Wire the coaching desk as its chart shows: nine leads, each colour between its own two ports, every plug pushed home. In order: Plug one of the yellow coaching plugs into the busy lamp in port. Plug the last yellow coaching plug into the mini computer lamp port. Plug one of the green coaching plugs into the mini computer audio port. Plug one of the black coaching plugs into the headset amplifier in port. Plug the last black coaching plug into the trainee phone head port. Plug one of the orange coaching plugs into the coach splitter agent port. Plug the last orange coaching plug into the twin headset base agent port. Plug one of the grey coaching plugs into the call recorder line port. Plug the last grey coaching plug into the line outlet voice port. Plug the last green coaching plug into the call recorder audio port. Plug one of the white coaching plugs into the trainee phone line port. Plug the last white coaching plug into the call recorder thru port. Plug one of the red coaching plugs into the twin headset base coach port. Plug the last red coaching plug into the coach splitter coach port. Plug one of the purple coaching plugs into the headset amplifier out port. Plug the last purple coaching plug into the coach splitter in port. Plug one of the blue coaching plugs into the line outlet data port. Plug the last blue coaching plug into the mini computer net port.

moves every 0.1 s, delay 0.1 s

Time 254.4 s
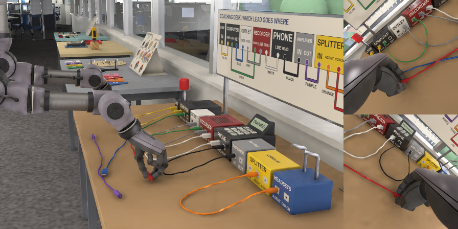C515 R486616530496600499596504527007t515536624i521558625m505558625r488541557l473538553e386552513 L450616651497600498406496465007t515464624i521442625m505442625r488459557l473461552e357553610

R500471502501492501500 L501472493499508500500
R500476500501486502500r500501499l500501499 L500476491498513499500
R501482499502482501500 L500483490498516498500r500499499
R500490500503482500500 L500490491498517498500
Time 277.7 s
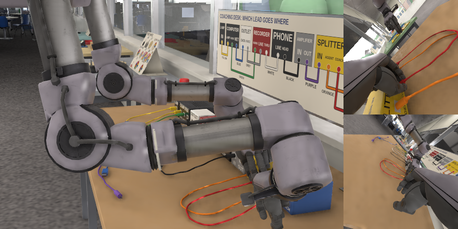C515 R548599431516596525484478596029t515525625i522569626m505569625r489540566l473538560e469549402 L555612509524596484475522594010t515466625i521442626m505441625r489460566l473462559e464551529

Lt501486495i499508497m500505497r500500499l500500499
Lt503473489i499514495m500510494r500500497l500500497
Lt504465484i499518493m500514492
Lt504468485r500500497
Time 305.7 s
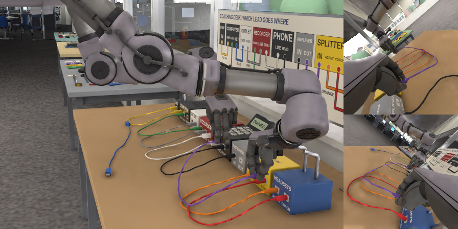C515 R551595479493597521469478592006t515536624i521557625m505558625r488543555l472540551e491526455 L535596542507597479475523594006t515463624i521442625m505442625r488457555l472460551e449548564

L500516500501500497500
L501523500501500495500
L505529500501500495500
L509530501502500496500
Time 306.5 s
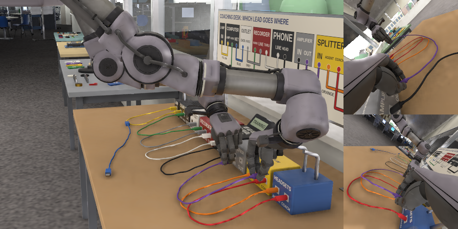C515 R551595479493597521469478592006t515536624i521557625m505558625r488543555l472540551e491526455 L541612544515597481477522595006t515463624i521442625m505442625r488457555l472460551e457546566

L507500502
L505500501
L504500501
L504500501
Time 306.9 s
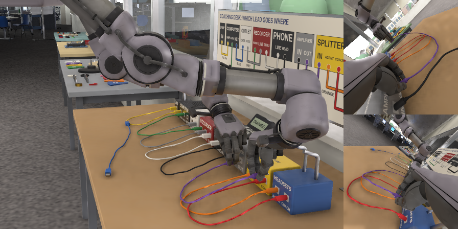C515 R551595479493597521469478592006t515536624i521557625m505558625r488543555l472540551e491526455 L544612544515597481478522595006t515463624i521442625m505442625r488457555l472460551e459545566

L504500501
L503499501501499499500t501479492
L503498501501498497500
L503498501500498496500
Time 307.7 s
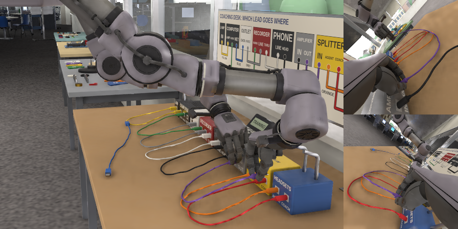C515 R550595479493597521469478592006t515536624i521557625m505558625r488543555l472540551e491526455 L545612545521596483476522594006t515463624i521442625m505443625r488457555l472460551e458545566

L504498501
hold
L504498501t502476490i499514494m500511494
L506497502500501499500t503470486i499517493m500514492
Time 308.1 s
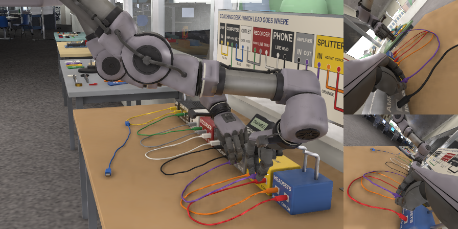C515 R550595479493597521469478592006t515536624i521557625m505558625r488543555l472540551e491526455 L546612545522596482476523594006t515463624i521442625m505442625r488457555l472460551e457545566

L508497503500503499500t503469486
L507497503m500514493
Lt503469485i499518492
L503498501501498499500
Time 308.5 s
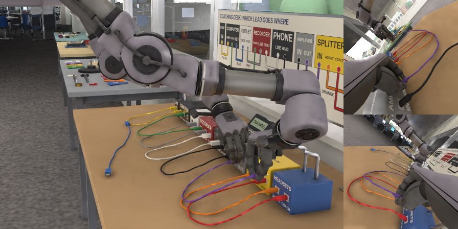C515 R550595479493597521469478592006t515536624i521557625m505558625r488543555l472540551e491526455 L546612545521596482479523595005t515463624i521442625m505443624r488457555l472460551e460544567

L501499500501497499500t502477490i499514494m500510495
L501499499t500492497i500505498m500504498
Lt500501500i500499500m500500499
Lm500499500
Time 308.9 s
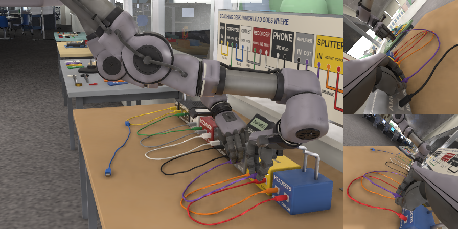C515 R551595479493597521469478592006t515536624i521557625m505558625r488543555l472540551e491526455 L546612545522596483476522595007t515464624i521441625m505443624r488457555l472460551e458545566

Li500499500m500499500
Lt500500499i500499500m500499500
Lt500502500i500497500m500497500
Lt500503500i500496500m500496500
L500500500t500503500i500498500m500498500
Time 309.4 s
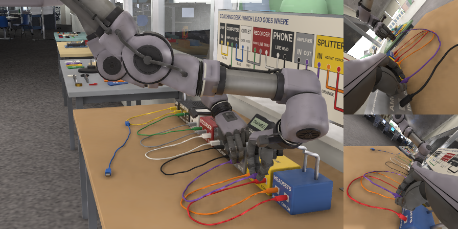C515 R551595479493597521469478592006t515536624i521557625m505558625r488543555l472540551e491526455 L547611545523596483476522595010t515466624i522439625m505441624r488457555l472460551e458545566

Lt500503500r500501503l500501502
L499501500i500501500m500499501r500502506l501502505
L496503499500499499500t500501500r500502508l501503506
L493504497501498498500t500498500i500501500m500500501r500502508l500502507
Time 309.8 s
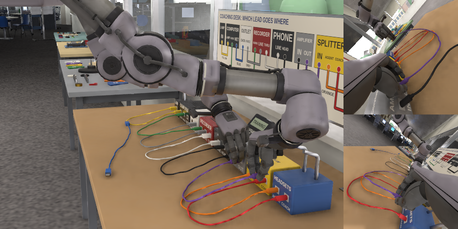C515 R551595479493597521469478592006t515536624i521557625m505558625r488543555l472540551e491526455 L547612545523596483476522595016t515469624i522437625m505438625r488459559l473461554e457546566

L494503497t500495500i500504500m500504500
L498501499500499500500i500504500m500505500
Lt500496500i500505500m500505500
Lt500501500i500505500m500501500
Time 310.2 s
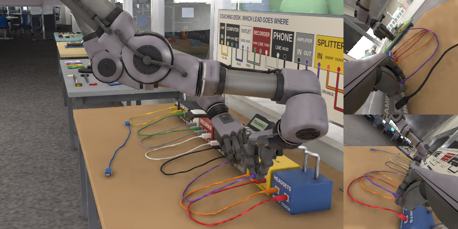C515 R551595479493597521469478592006t515536624i521557625m505558625r488543555l472540551e491526455 L545612544524596484475522594010t515466624i522440625m505441626r489460566l473463560e454547565

Lt501489496i500505498m500506497r500500499l500499499
Lt502476490i499510496m500511494r500500497l500500497
Lt504466484i499514493m500515492
Lm500515492r500500497l500500497
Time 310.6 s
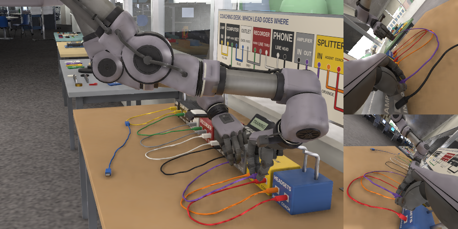C515 R551595479493597521469478592006t515536624i521557625m505558625r488543555l472540551e491526455 L545613544524596484475522594008t515465624i521442625m505442625r489460565l473462559e454547565

Lt504470486i499515494m500516492r500500497l500500498
Ll500500498
Rt504521492i499487495m500491496 Lr500500497l500500498
hold
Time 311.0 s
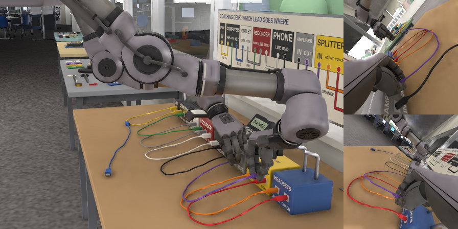C515 R551595479493597521469478592006t515536624i521557625m505558625r488543555l472540551e491526455 L545613544524596484475522594006t515463623i521442625m505442625r489460560l473463555e454547565

Li499516493m500516491r500499497l500499498
L504499503500502500500
L507498505500505500500
L510497507500505499500r500499498l500499498
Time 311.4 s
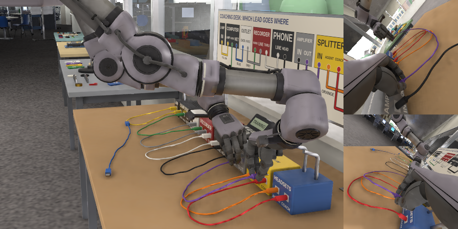C515 R550595479493597521469478592006t515536624i521558625m505557625r488543555l472540551e491526455 L545613545523596483477522595006t515463623i521442625m505442625r488459558l473462553e455546565

L512497507500505499500
L513497507501504499500
L513496507501502499500r500498499l500499499
L511496506501501499500
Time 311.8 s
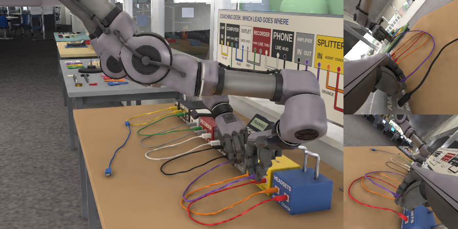C515 R550595479493597521469478592006t515536624i521558625m505557625r488543555l472540551e491526455 L546612545522596481484523596006t516462623i522441625m505442625r488458556l472461551e461544567

L510497506
hold
hold
L506498503501495499500
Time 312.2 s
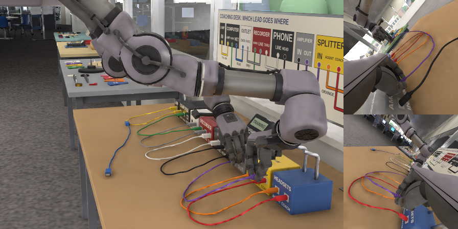C515 R550596479493597521469478592006t515536624i521558625m505557625r488543555l472540551e491526455 L546612545522596481485523596006t517462623i522440625m505442625r488457555l472460551e462543568

L502499500501491499500t502478490i499513495m500512494
L501499500500493499500t501492497i500504498m500504498
Lt501500500i500499500m500501500
Lt501500500m500500499
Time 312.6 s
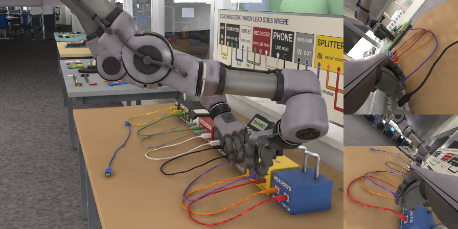C515 R551595479493597521469478592006t515536624i521558625m505557625r488543555l472540551e491526455 L546612545524596483478522595008t516463623i522440625m505440625r488457555l472460551e458545566

Lt501500500i500499500m500500499
Lt500500499i500499500m500500499
Lt500502500i500497500m500498500
Lt499508500i501493500m500493500r500501503l500501502
Lt498509501i501495500m500493500r500501505l501502505
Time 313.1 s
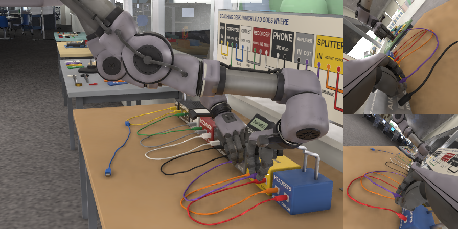C515 R551595479493597521469478592006t515536624i521558625m505557625r488543555l472540551e491526455 L547612546524596483477522595012t517465623i522437625m505439625r488457555l472460551e458545566

Lt498507501m500496500r500501505l501503506
Lr500501505l500501505
Li500501500r500501505l500500504
Lr500501504
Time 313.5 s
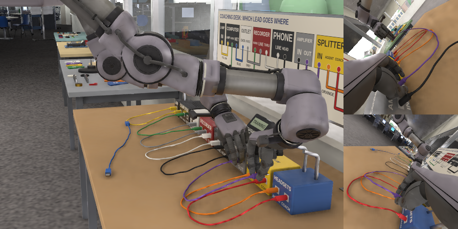C515 R551595479493597521469478592006t515536624i521558625m505557625r488543555l472540551e491526455 L547612546524596483477522595026t515473624i522432625m505433625r488458561l473463557e458545566

Rt502521492 Lr500501503
Lr500501502l500500501
L500499500t500501500i500498500m500499500
R499500500 L498497499m500498500
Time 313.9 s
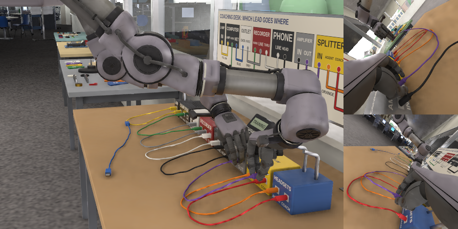C515 R551595479493597521469478592006t515536624i521557625m505558625r488543555l472540551e491526455 L547612546524596483477523595025t515474625i522433625m505433625r489460565l473462559e458545566

R496500501500501500500 L495493498
R490500504500502500500 L487488497t500501500
R483501507499503500500 L479484496
R473501512499504500500 L469484496
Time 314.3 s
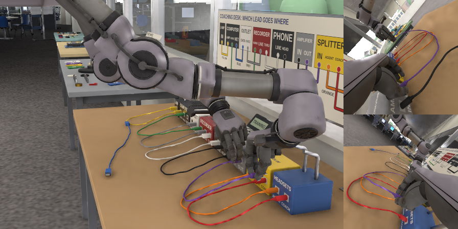C515 R549595480494597521470478593006t515536624i521557625m505558625r488543555l472540551e487530455 L544609545524596483478523595028t515475625i522431625m505431625r489460566l473462559e453547565

R465501515500506500500 L462485496
R460500516501507500500 L459487497
R463500514501507500500 L464489497
R472500512501506500500 L474491498
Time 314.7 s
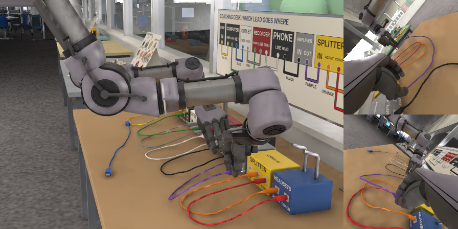C515 R535595485496598521478479595006t515536624i521557625m505558625r488543555l472540551e467543457 L529602543524596483477522595029t515475625i522431625m505431625r489460566l473462560e437551563

R480501508501505500500 L483494498
R488500505 L490497499
R493500503500502501500 L494498499
L497499500
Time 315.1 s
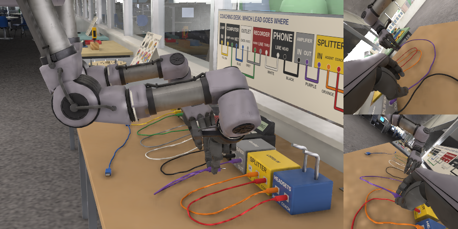C515 R526595489498598522485478596006t515536624i521557625m505558625r488543555l472540551e455549459 L521599542524596483477522595029t515475625i522431625m505431625r489460566l473462560e428552561

hold
hold
R500500500
B500501501
B505507511
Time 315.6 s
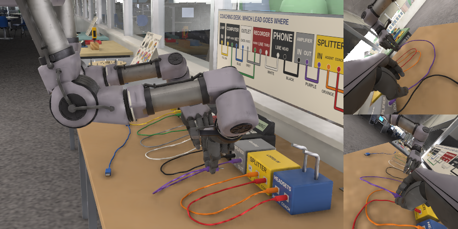C515 R525595490497598522486478597006t515536624i521557625m505558625r488543555l472540551e454549460 L520599542524596483477523595029t515475625i522431625m505431625r489460566l473462560e427552561

B514518528
B523529545
B526534552
L501500502 B524531548
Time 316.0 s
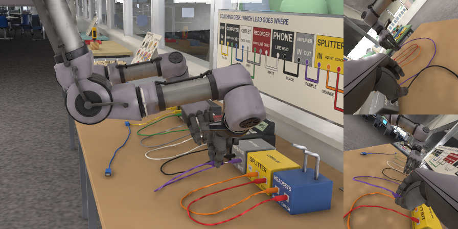C515 R531595504496598522479478595006t515536624i521557625m505558625r488543555l472540551e462549470 L522599556525596485470523593029t515475625i522431625m505431625r489460566l473462560e428552569

B518522535
B508510516
hold
hold
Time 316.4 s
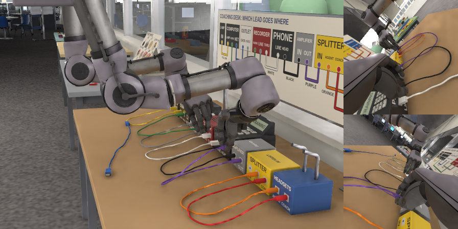C515 R539595529493597521469478592006t515536624i521557625m505558625r488543555l472540551e474549486 L524599579527596488461523589029t515475625i522431625m505431625r489460566l473462560e429552580

hold
hold
hold
hold
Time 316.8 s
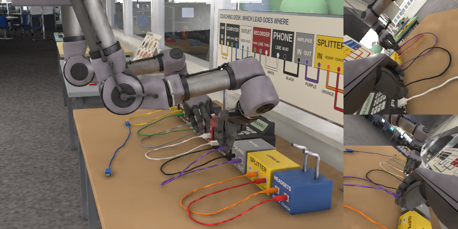C515 R538595527493598521469478593006t515536624i521557625m505558625r488543555l472540551e473549485 L523599578527596488461522589029t515475625i522431625m505431625r489460566l473462560e429552580

hold
hold
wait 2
R500504500500500499500
R500509500501501498500
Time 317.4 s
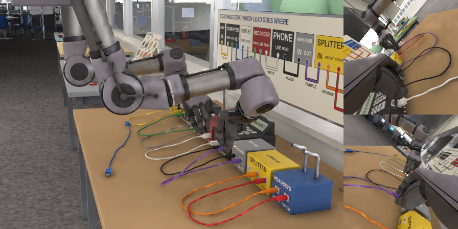C515 R538595527493598521469478592006t515536624i521557625m505558625r488543555l472540551e473549485 L523599578527596488461523589029t515475625i522431625m505431625r489460566l473462560e429552580

R500516499502502497500
R502523498502502495500
R507528500502503495500
R511529501501503496500
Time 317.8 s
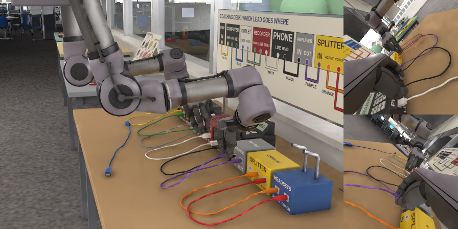C515 R539603527499597524470477593006t515536624i521557625m505558625r488543555l472540551e472549484 L523599578527596488461523589029t515475625i522431625m505431625r489460566l473462560e429552580

R514522502500502497500
R516513503
R514507503
R511503503
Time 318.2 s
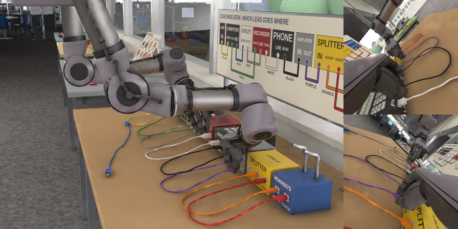C515 R544611528503597524472477593006t515536624i521557625m505558625r488543555l472540551e477547484 L523599578527596488461522589029t515475625i522431625m505431625r489460566l473462560e429552580

R507501502
R505500502
R505499501
R504500501
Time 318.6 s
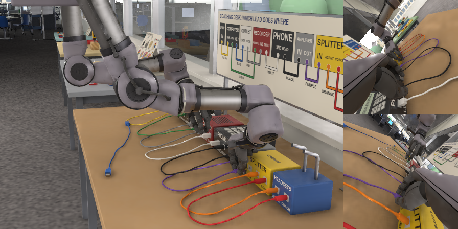C515 R548612529503597524472478593006t515536624i521557625m505558625r488543555l472540551e482545486 L523599578527596488461523589029t515475625i522431625m505431625r489460566l473462560e429552580

R503500501
R503499501501501499500
R503498501501502497500
R503498500501502496500
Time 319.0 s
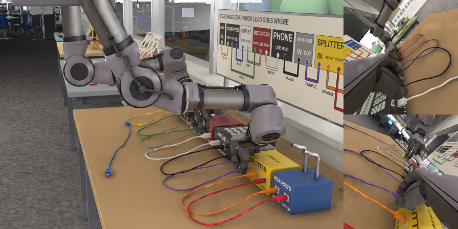C515 R549612529503597525472477593006t515536624i521557625m505558625r488543555l472540551e483545486 L523599578527596488461522589029t515475625i522431625m505431625r489460566l473462560e429552580

R503498501501502496500
R504498501501501496500
R504498501501501497500
hold
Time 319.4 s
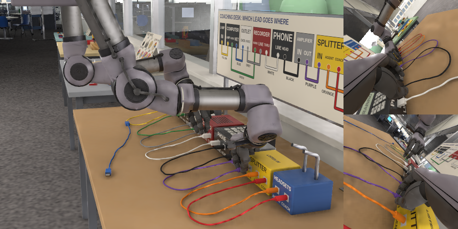C515 R550612530509596526473477594006t515536624i521557625m505557625r488543555l472540551e480546485 L523599578527596488461522589029t515475625i522431625m505431625r489460566l473462560e429552580

R504498500500500499500
hold
hold
R506498501500499499500t503524490i499485493m500489494
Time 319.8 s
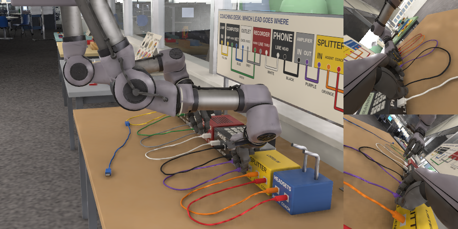C515 R550612530510596526473478594006t515536624i521557625m505557625r488543555l472540551e480546485 L523599578527596488461522589029t515475625i522431625m505431625r489460566l473462560e429552580

R509497501500497499500t504529487i499482492m500486493
Rt504530486
Rt504531485i498481491
R502499501500502499500
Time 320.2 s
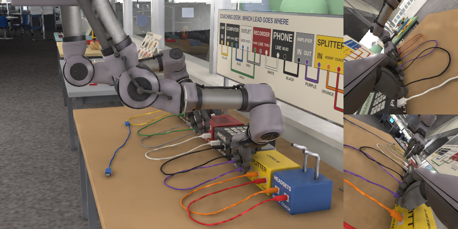C515 R551611530509596526470478593005t516536624i521557625m505556625r488543555l472540551e482545485 L523599578527596488461522589029t515475625i522431625m505431625r489460566l473462560e429552580

R501499500500503499500t502524490i499486494m500490495
R500499500t501508498i500495499m500497499
R501499500500501500500t500499500i500501500m500501500
R501500500
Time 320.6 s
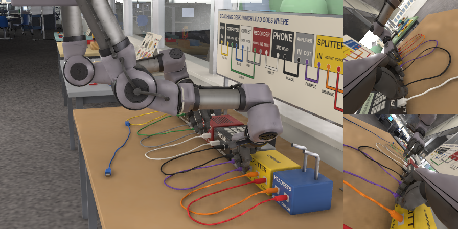C515 R551611530511596526473478594007t515535624i521558625m505557625r488543555l472540551e480546485 L523599578527596488461523589029t515475625i522431625m505431625r489460566l473462560e429552580

Rt500499500i500501500m500501500
Ri500501500m500501500
Rt500498500i500503500m500503500
Rt500497499m500504499
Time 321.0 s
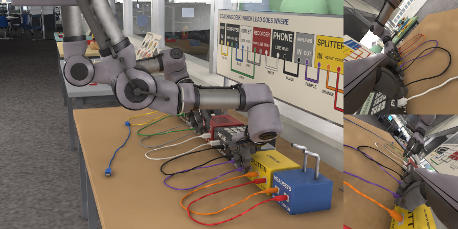C515 R551611530511596526473478594010t515534625i522559625m505558625r488543555l472540551e480546485 L523599578527596488461523589029t515475625i522431625m505431625r489460566l473462560e429552580

Rm500503500
Rt500498500r500498504l500499503
R499500500i500501500r500497506l500499504
R496502499501498499500m500501500r500498508l500499505
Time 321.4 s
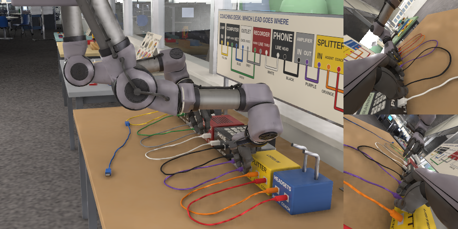C515 R551611530511596526473478594016t515531624i522562625m505562625r488542556l472540551e480546485 L523599578527596488461523589029t515475625i522431625m505431625r489460566l473462560e429552580

R493505498501497498500l500499505
Rr500500504l500499504
Rr500500503l500499503
hold
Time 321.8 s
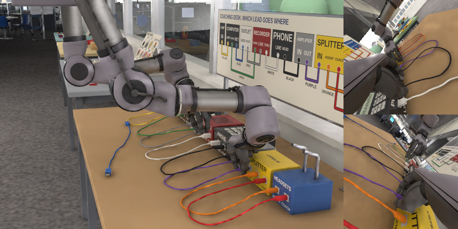C515 R549613529512596527470477593017t515530624i522563625m505563625r489540564l473538558e479547484 L523599578527596488461523589029t515475625i522431625m505431625r489460566l473462560e429552580

R500500500t500504500i500497500m500497500
Rt500505500i500495500m500496500
hold
Rt500505500i500495500m500496500
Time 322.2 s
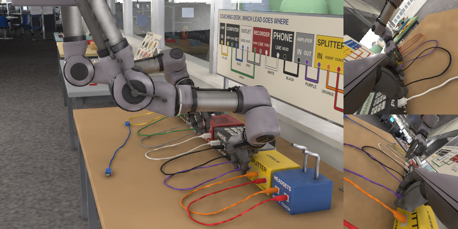C515 R549613529512596527470477593012t515533624i522560625m505561625r489540566l473538559e479547484 L523599578527596488461523589029t515475625i522431625m505431625r489460566l473462560e429552580

Rt500505498i500497499m500498499
Rt502518493i499491496m500493496r500500498l500500499
Rt503529486i499486493m500488493r500500497l500500497
Rt504532485i499484493m500486493
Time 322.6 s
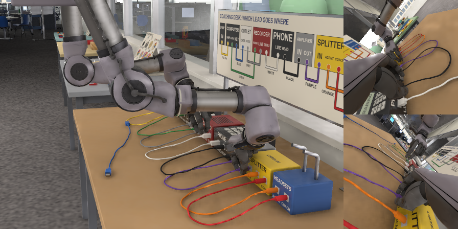C515 R549613529512596527470477593008t515535624i521558625m505559625r489540566l473538559e479547484 L523599578527596488461523589029t515475625i522431625m505431625r489460566l473462560e429552580

Rt504530486r500500497
Rm500485493r500500497l500500498
Rl500500498
Ri499484493r500500497l500500498
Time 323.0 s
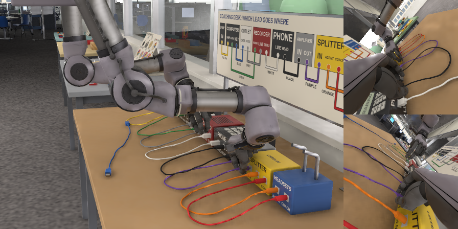C515 R549613529512596527470477593006t515537623i521558625m505559624r489540561l473538555e479547484 L523599578527596488461522589029t515475625i522431625m505431625r489460566l473462560e429552580

Rl500501498
R503499500500499500500
R507498500500496500500r500501498l500501498
R510498500500495500500
R513497500500495499500
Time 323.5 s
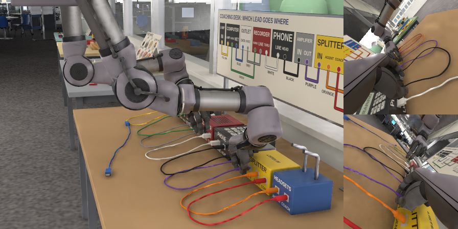C515 R549613529510596527467477591006t515538623i521558625m505559624r488541558l473539553e481546485 L523599578527596488461522589029t515475625i522431625m505431625r489460566l473462560e429552580

R514497500500496499500t504528486i499483493r500501498l500501499
R515496501500497499500
R513497501500498499500
hold
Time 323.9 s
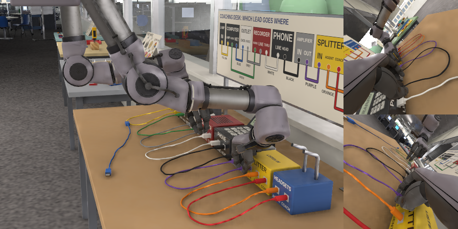C515 R551612529507596528461477589006t517538623i522560625m505559625r488542556l472540551e487543486 L523599578527596488461522589029t515475625i522431625m505431625r489460566l473462560e429552580

R512497500
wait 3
R511496500
R511495499
hold
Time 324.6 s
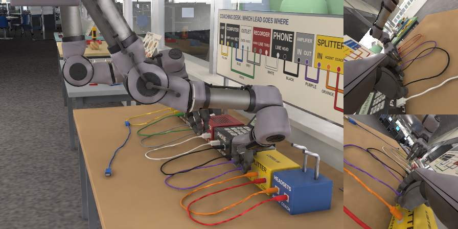C515 R551612529507596528460477589006t517539623i522560625m505559625r488542556l472540551e487543486 L522599578526596488461522589029t515475625i522431625m505431625r489460566l473462560e429552580

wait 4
R512496498
R512497498
R511498499
hold
R511499500
R511499501
